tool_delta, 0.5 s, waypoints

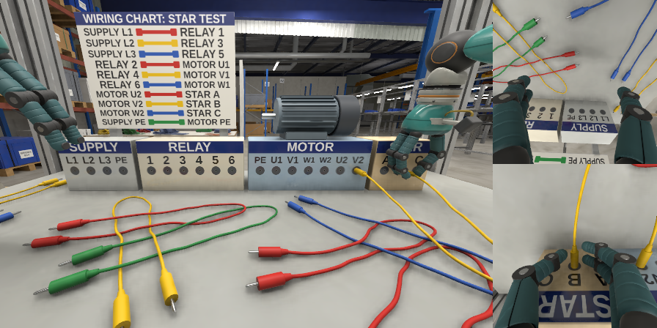R 383 119 394, 0 99 11, -100 1 -4, 21, tips 0 -20 145, 12 18 147, -12 19 147. L -309 24 229, 0 98 20, -100 1 -1, 126, tips 0 75 145, 12 -74 147, -12 -74 147. Base. Head 0 15. Camera 183, 0 26 97, 100 0 0

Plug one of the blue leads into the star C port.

R506579469498503473501t500500500i500501500m500500500 L500500500 B500500500
